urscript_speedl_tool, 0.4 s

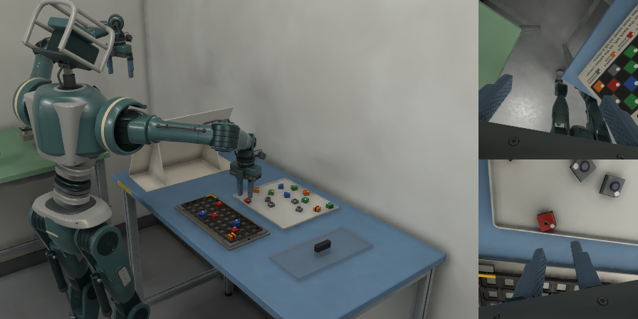R 25 854 1659, -1 100 0, 83 0 -55, 32. L -500 502 2089, 0 100 0, 83 0 -56, 110. Base. Camera 910, 0 40 92, 100 0 0

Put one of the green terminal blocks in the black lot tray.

speedl(in_tool([0.258, 0.067, 0.019, -0.01, 0.00, -0.56]), a=5) # right
rq_move(181) # right
speedl(in_tool([0.000, 0.000, 0.000, 0.00, 0.00, 0.00]), a=5) # left
rq_move(0) # left
set_base([0.000, 0.000, 0.000])
